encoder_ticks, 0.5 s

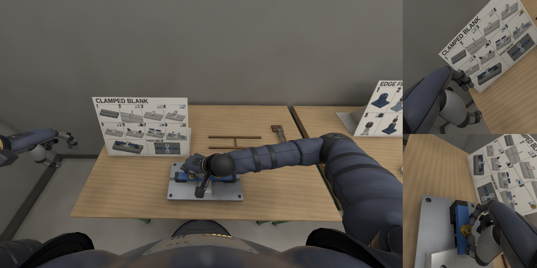R joints 60 30 -102 121 26 -54 51, 352 30 80, -1 2 -100, 55 83 1, 5, tips 12 33 107, 21 62 108, 7 44 71, -10 41 64, -22 40 58. L joints 99 116 -99 132 82 -55 8, 351 429 272, 0 0 -100, -98 18 0, 49, tips 15 -15 124, 24 -78 125, 6 -79 125, -10 -40 66, -21 -39 60. Torso joints 838. Base. Camera 124 -2 680, 59 -1 -80, -1 -100 0
2733,2393,893,3424,2344,1433,2626,5,12,33,107,21,62,108,7,44,71,-10,41,64,-22,40,58,3175,3363,927,3546,2986,1418,2134,49,15,-15,124,24,-78,125,6,-79,125,-10,-40,66,-21,-39,60,838,0,0,2048

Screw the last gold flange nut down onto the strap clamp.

2731,2391,892,3424,2341,1433,2628,11,20,28,106,17,67,108,7,44,70,-10,41,63,-22,40,58,3175,3363,927,3547,2986,1418,2134,49,15,-15,124,23,-78,125,6,-78,125,-10,-41,66,-21,-39,60,838,0,0,2048
